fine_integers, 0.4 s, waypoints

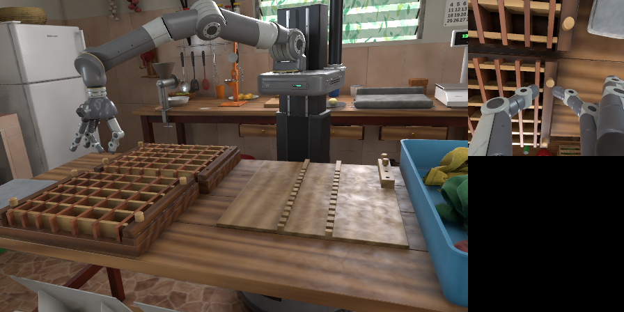R 693 -383 121, 2 -1 -100, 28 -96 1, 24, tips 0 -25 175, 30 111 168, 0 22 177, -30 105 172. Base. Camera 1355 626 418, -78 -55 -30, -56 82 -6
69347,-38269,12067,30994,4502,328,2367,0,-2485,17489,3035,11093,16830,0,2212,17734,-3034,10507,17167,0,0,0

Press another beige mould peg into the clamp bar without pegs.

62700,-25335,13535,30471,7288,177,2624,0,-2537,17572,3034,12488,15747,0,2340,17815,-3034,12409,15737,2,3,2
